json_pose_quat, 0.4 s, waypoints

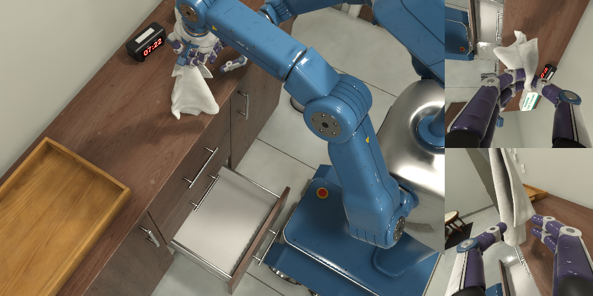R 628 29 1001, 29 92 -25, 92 -34 -19, 40, tips 0 -29 145, 12 28 147, -12 28 147. L 632 135 1134, 24 -8 -97, 96 14 23, 3, tips 0 25 144, 12 5 144, -12 5 144. Camera 213 629 1955, 25 -36 -90, -85 -53 -2
{"right": {"position": [0.628, 0.029, 1.001], "rotation": [0.410, -0.681, -0.401, -0.456], "gripper": 0.040, "thumb": [0.000, -0.029, 0.145], "index": [0.012, 0.028, 0.147], "middle": [-0.012, 0.028, 0.147]}, "left": {"position": [0.632, 0.135, 1.134], "rotation": [0.118, 0.653, 0.747, 0.050], "gripper": 0.003, "thumb": [0.000, 0.025, 0.144], "index": [0.012, 0.005, 0.144], "middle": [-0.012, 0.005, 0.144]}}

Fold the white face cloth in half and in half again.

{"right": {"position": [0.637, 0.057, 0.994], "rotation": [0.411, -0.682, -0.395, -0.458]}, "left": {"index": [0.012, 0.006, 0.144], "middle": [-0.012, 0.006, 0.143]}}
